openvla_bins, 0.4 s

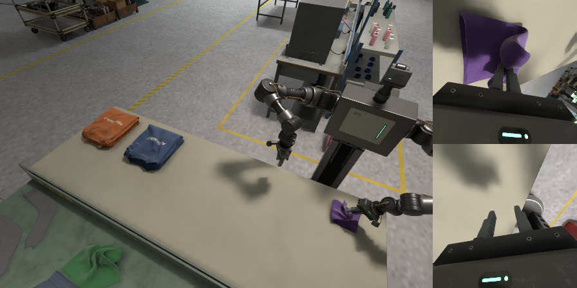R 375 104 1361, -2 70 72, -1 -72 70, 40. L 733 369 1241, -47 36 81, -68 -73 -7, 8. Base. Camera 2016, 2 -70 -72

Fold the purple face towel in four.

128 128 128 128 128 128 93 128 129 128 129 128 129 18 128 128 128
